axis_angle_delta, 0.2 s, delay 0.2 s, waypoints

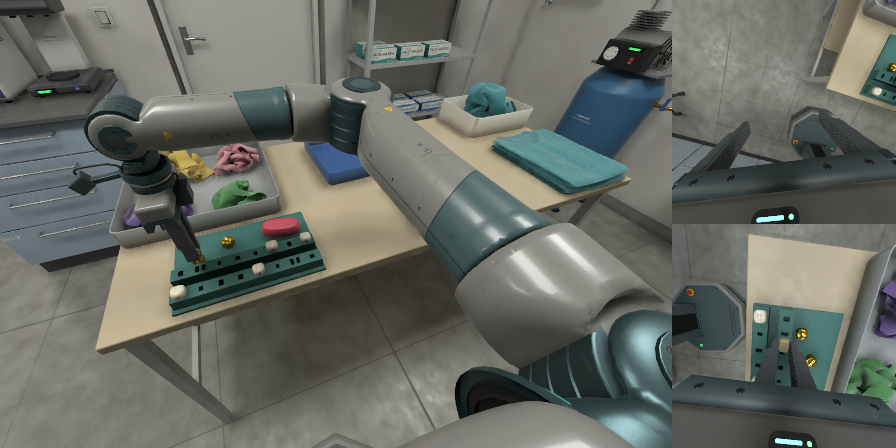R 585 57 94, 0 0 -100, 99 -14 0, 19. L 441 423 264, -1 0 -100, 33 -94 0, 128. Base. Head -28 44. Camera 128 -36 518, 64 -34 -69, -46 -89 0

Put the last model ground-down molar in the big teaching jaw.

right position: 0.3 -8.1 4.0; rotation: -0.01 -0.01 -1.00 11.7; gripper: 0.0
left position: 0.0 -0.1 0.0
base: 0.0 0.0 0.0
head: 0.1 0.0
